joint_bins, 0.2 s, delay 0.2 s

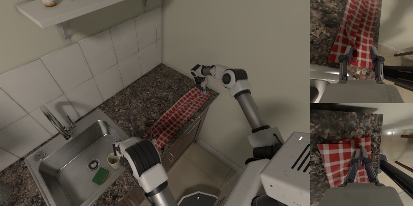R joints 116 32 57 -37 -70 77, 565 -606 948, -30 -24 -92, -95 0 31, 2. L joints 122 -15 88 77 -63 64, 578 -30 976, -9 -79 -60, -93 -16 34, 50. Torso joints 675. Camera 232 249 1835, 46 -45 -76, -72 -69 -3

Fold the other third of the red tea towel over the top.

128 128 128 128 128 128 0 125 129 124 126 128 130 97 128
